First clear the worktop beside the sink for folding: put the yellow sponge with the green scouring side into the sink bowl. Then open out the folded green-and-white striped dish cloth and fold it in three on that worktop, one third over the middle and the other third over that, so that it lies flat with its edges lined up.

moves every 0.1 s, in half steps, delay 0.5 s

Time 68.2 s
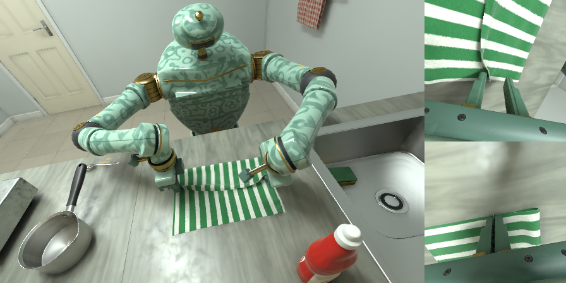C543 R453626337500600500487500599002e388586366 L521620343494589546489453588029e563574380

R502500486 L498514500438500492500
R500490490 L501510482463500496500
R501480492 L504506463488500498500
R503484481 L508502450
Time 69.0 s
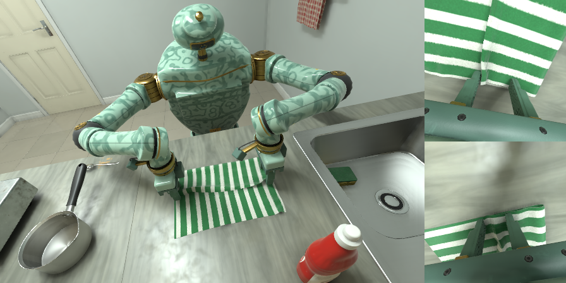C543 R453625333500600500487500599034e390585365 L522624340500600500488500599047e578581385

R494504501 L506502501
hold
hold
hold
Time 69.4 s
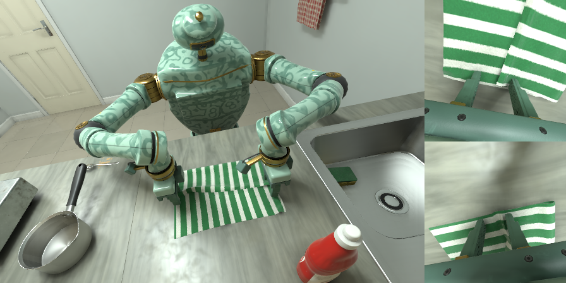C543 R454626329500600500487500599034e392585364 L523625332500600500488500599048e574581383

R498480500 L502480500
R499460496500504500495 L501460496500494500495
R503454471500528500497 L505456479498470500500
R507466442500556500500 L507468458498444498495
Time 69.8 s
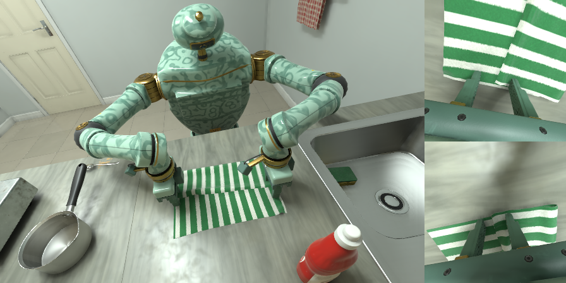C543 R453627329500600500487500599034e392585364 L523625332500600500487500599047e574581383

R507488420500576500496 L510488441500426498500
R508500412498582500500 L509500436498418500495e447510476
R507506422498576500494 L509504444498424500500
R506506438498560500500 L509506454498440498495
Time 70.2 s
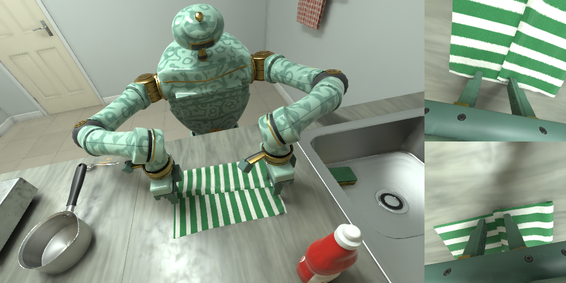C543 R453620327500600500495500600031e393581364 L524619330500600500479500598042e573577383

R502504465498536500500 L504502475498464498500
R500500488 L501500492498486498496
hold
hold
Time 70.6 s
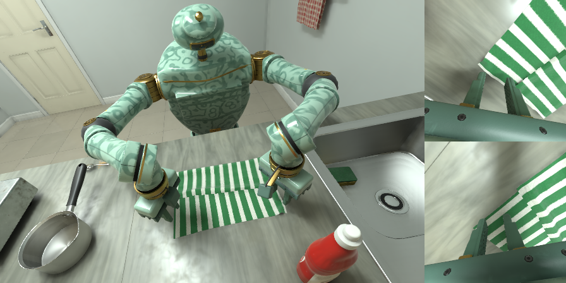C543 R455620310500600501548499588023e406580361 L526618318500600501431499573032e562578379

L490500526500526502515
L481502554502552502536
L475502579502576502500
L470502590502586502515
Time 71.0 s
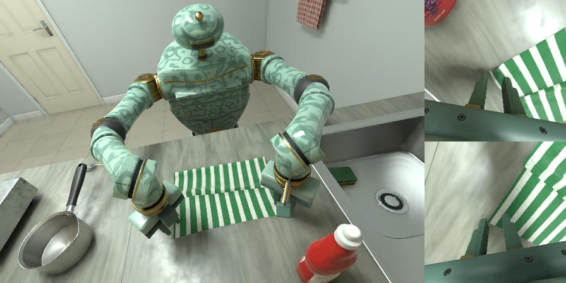C543 R455620305500600500561500579023e410580360 L526619314500600500421500561023e559578378

L472510588505582503500
L476520573505566503500e533518513
R500498500 L485528545504540501500
L495528521
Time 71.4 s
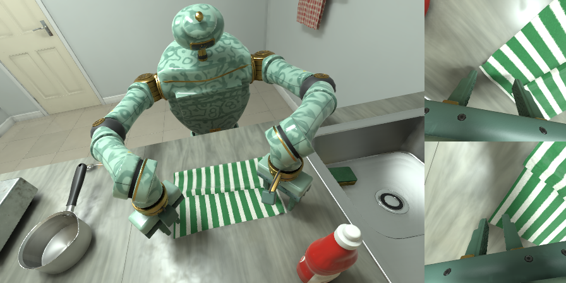C543 R455620305500600500561500579023e410580360 L523619324500600500444500583059e567578380

L499518506
hold
hold
hold
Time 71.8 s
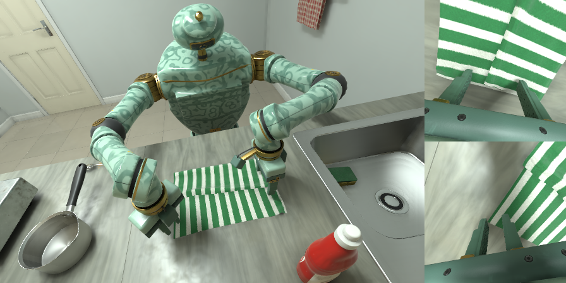C543 R455620305500600500561500579023e410580360 L519622337499600501485499599074e573580383

L500502502500500500500
L500502502498500500500
L499502506
L499502508500500500507
L500502510
L500502510500500500511
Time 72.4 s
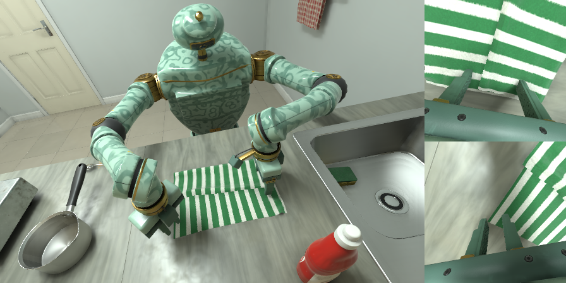C543 R455620305500600500561500579023e410580360 L518625338500600502488498599074e574582383

L498502511
L500502510500500500507
L499502508
hold
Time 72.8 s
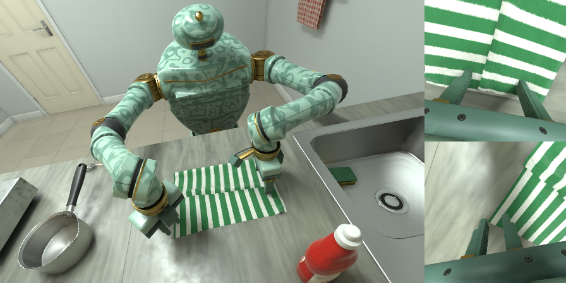C543 R455620305500600500561500579023e410580360 L518625339499600501488499599081e575582384

hold
L500482502
L501462494500494500495
L509460466500468500500
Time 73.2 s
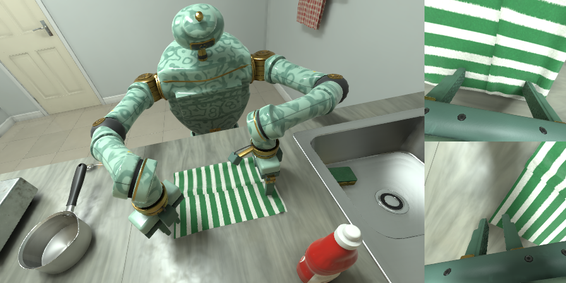C543 R455620305500600500561500579023e410580360 L518625341499600500488500599095e576583384

L518474436500440500500
L523490417500422498495
L524496413498418498500
L522498423498428498495
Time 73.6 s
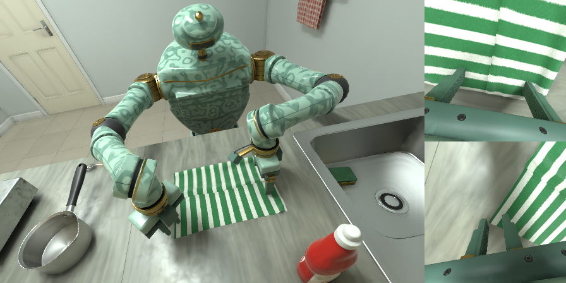C543 R455620305500600500561500579023e410580360 L518624341499600501488499599096e576582384

L518500440498442498500
L511500466498466498495
L504498487496486499500
L502498498498498498495
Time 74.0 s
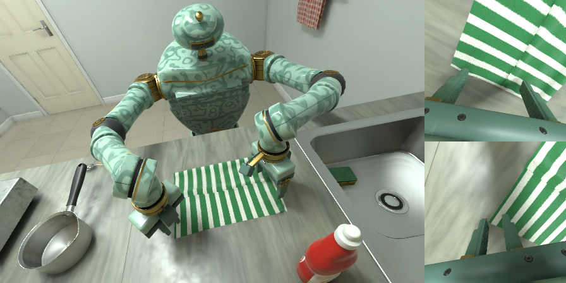C543 R455620305500600500561500579023e410580360 L522619327499600502447498585085e567578380

hold
L500500500500500500495
L500498502498500500500
L500498502498500500495
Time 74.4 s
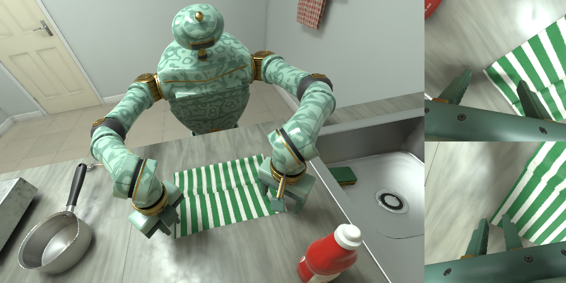C543 R455620305500600500561500579023e410580360 L525619317499600501421498561075e561578378

hold
L498498502500500500495
hold
L500498502500500500495
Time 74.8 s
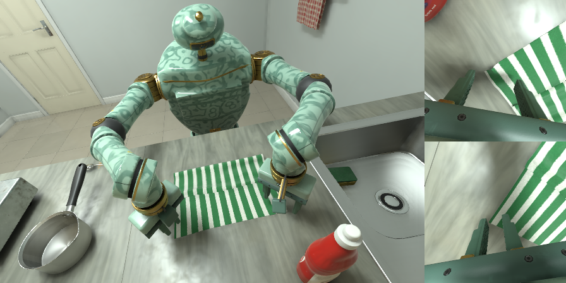C543 R455620305500600500561500579023e410580360 L525619316500600501421499561065e561578378

hold
L500498502500500500495
hold
L500498502500500500495
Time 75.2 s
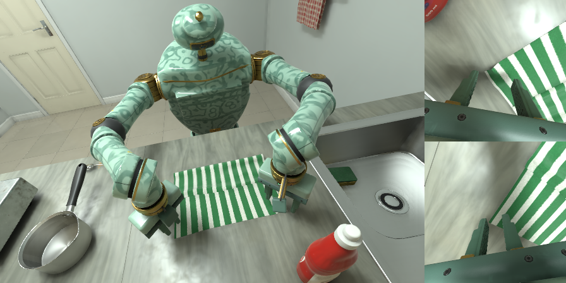C543 R455620305500600500561500579023e410580360 L525619317499600500421499561055e561578378

hold
L500500500500500500495
hold
L498498502500500500495
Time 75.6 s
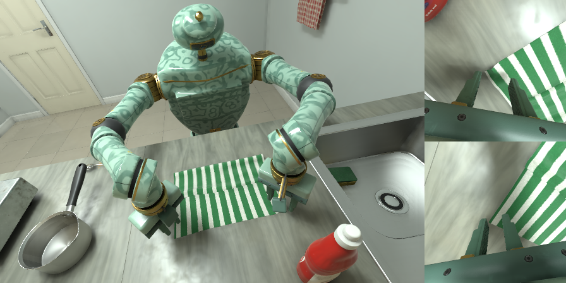C543 R455620305500600500561500579023e410580360 L525619317499600500421499561045e561578378

hold
L500498502500500500495
hold
R504506499 L500504500
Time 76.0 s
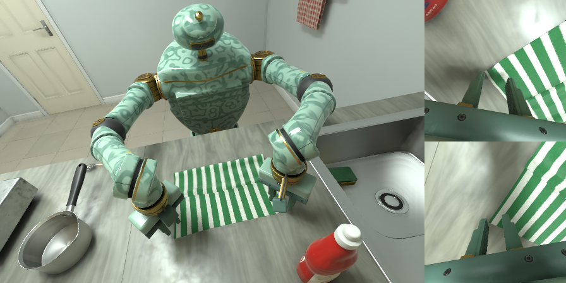C543 R455620305500600500561500579023e410580360 L525619317499600500421499561035e561578378

R510516496 L498514498e498518498
R515526493500502500500 L497524496498500498500
R517528493 L499528496
R513522496 L500522498
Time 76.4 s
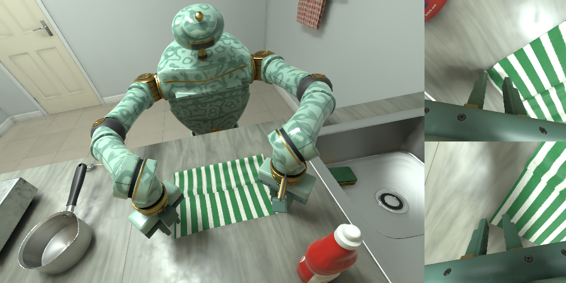C543 R455620305500600500561500579023e410580360 L525619317499600501421499561025e561578378

hold
hold
L500498502500500500497
hold
